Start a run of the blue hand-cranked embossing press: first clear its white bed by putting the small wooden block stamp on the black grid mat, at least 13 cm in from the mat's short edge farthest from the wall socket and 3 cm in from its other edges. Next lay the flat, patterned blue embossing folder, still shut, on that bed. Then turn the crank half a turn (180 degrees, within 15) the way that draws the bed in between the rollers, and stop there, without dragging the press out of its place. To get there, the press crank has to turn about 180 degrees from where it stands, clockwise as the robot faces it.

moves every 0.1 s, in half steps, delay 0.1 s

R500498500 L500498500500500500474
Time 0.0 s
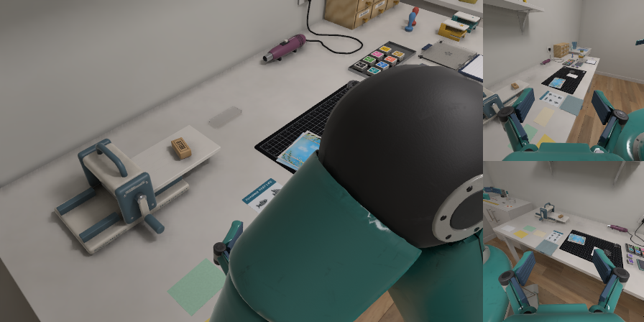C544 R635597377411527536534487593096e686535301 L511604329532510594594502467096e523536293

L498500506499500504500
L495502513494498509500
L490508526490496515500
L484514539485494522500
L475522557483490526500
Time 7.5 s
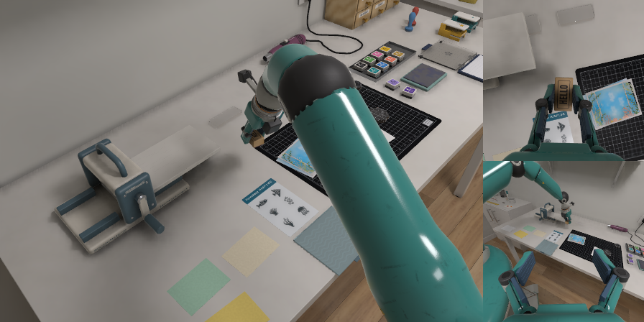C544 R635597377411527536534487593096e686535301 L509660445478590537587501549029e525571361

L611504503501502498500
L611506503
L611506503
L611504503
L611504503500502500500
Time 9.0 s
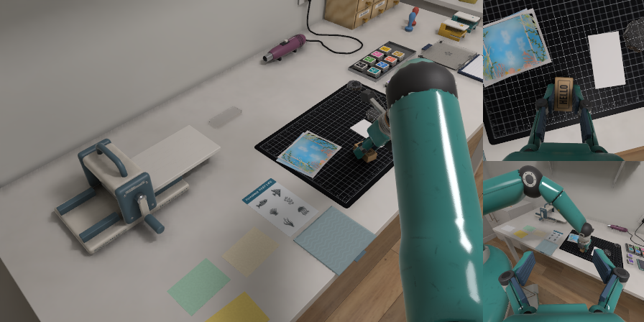C544 R635597377411527536534487593096e686535301 L575678448479590538588500547029e561583373

hold
L501496498
hold
L500496500500500500521
hold
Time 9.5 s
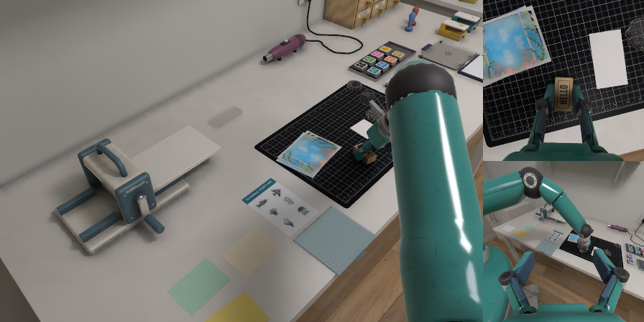C544 R635597377411527536534487593096e686535301 L575678448480590538588500547029e561584374

hold
hold
hold
hold
L501494498
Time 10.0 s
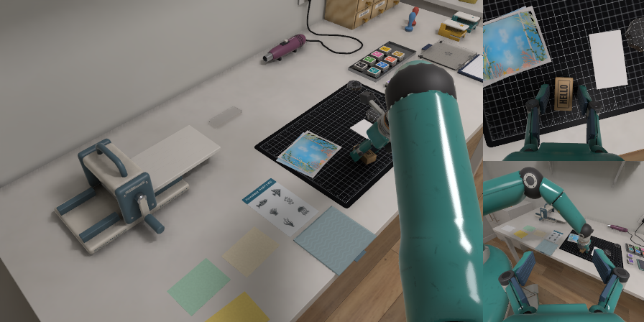C544 R635597377411527536534487593096e686535301 L575678448479590538588500547050e561584374

L502478494
L504458489
L504438478498500506500
L502430462494500510500
L495452448490500520500
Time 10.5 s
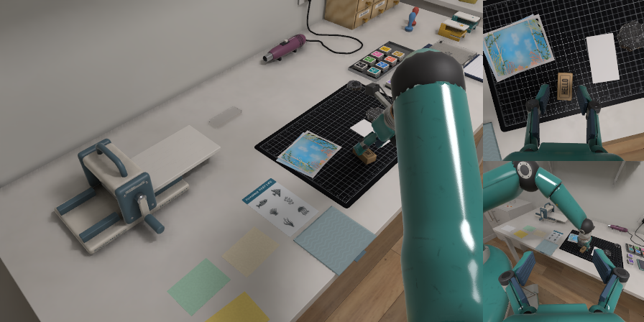C544 R635597377411527536534487593096e686535301 L576667444476590536588504547050e562574369

L487484436484498528500
L482502432480498533500
L482504432480498535480
L484504431482498534500
L483504431482498534500
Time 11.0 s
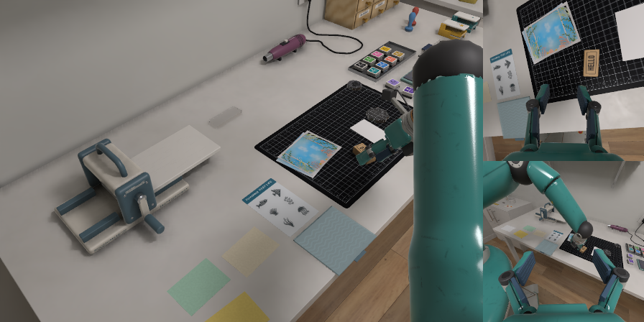C544 R635597377411527536534487593096e686535301 L572666426451584522582536545047e568572367

L482502432480500533500
L484502433480500533500
L484502433482498534500
L484502433482498534500
L484502433480498533500
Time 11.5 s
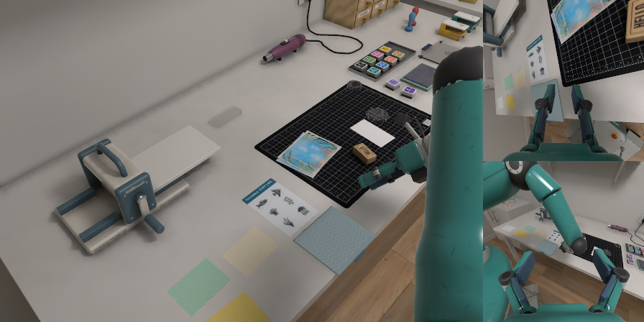C544 R635597377411527536534487593096e686535301 L568668408427568509566566536030e575575368

L484502433480498533500
L484502433482498534500
L484500431482498534500
L486500434480498533500
L486500434482498534500
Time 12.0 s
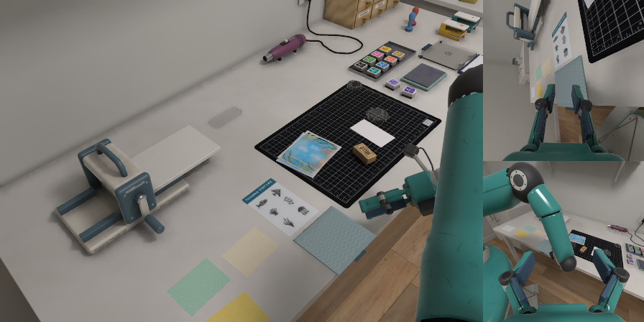C544 R635597377411527536534487593096e686535301 L563669390410543498541588523030e583583369

L486502434482498534500
L486500434482498534500
L485500436481498531500
L486500438482498529500
L489500446485500526500
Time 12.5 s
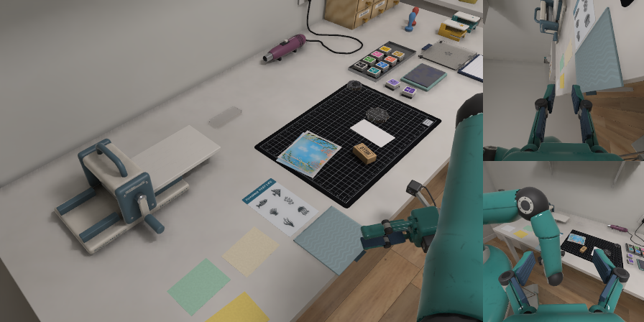C544 R635597377411527536534487593096e686535301 L560670372401514492513599507030e589595370

L492498456489500522500
L494498472492498514500
L496498483494498509500
L497498490
L498498495499500502500
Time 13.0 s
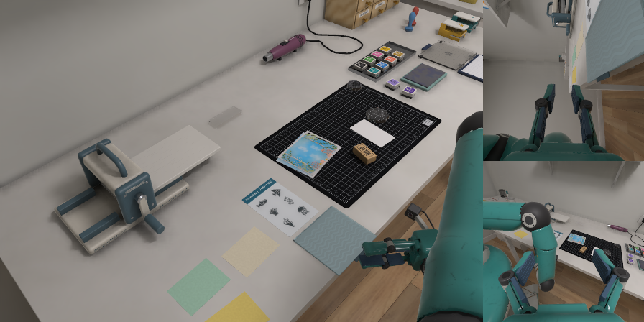C544 R635597377411527536534487593096e686535301 L558670365400501491501600500030e592602370

L499498497
hold
hold
L501516498
L501536498499500502496
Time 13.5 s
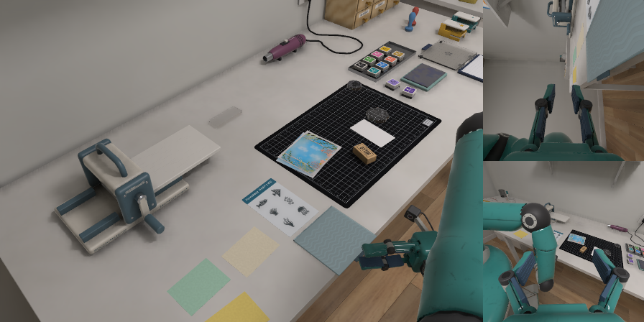C544 R635597377411527536534487593096e686535301 L558672365400500491500600500030e592603371

L500556500
L499562502500502500500
L496542505501508498500
L494516510501514498500
L493502512500516500500
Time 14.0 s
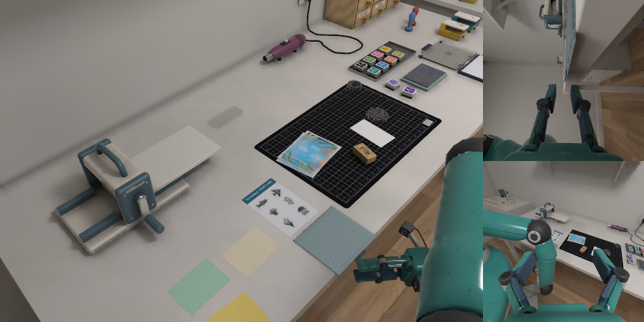C544 R635597377411527536534487593096e686535301 L557684366400500496500600500026e592616371

L493498512500514500500
L492496510500512500500
L493496508501510498500
hold
L500496500500502500500
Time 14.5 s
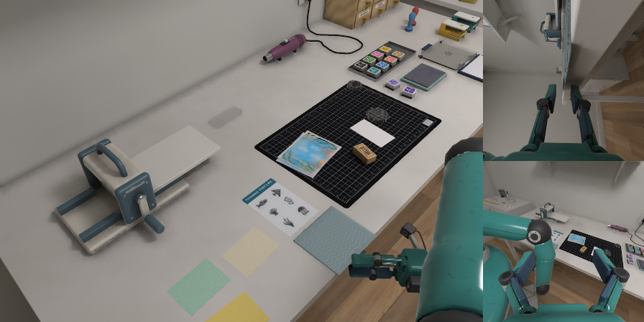C544 R635597377411527536534487593096e686535301 L556684369400500506500600500026e592615371

hold
L500496500500500500474
hold
hold
hold
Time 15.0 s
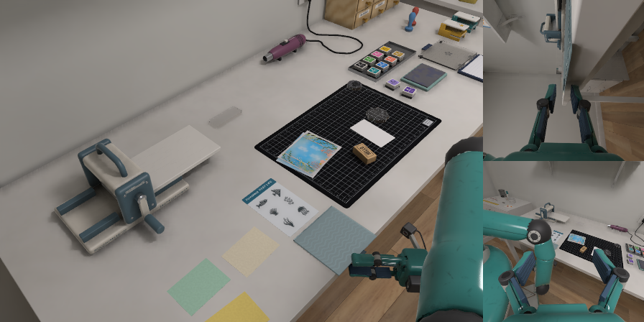C544 R635597377411527536534487593096e686535301 L556684369400500506500600500020e592615371

hold
hold
hold
hold
hold
hold
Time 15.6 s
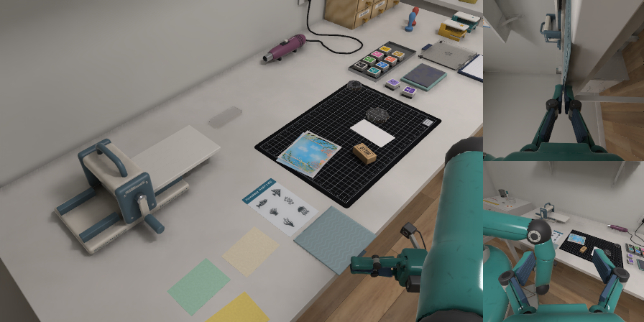C544 R635597377411527536534487593096e686535301 L556684369400500506500600500003e592615371

L501478498
L497460501
L483446517
L464440535
L443448550
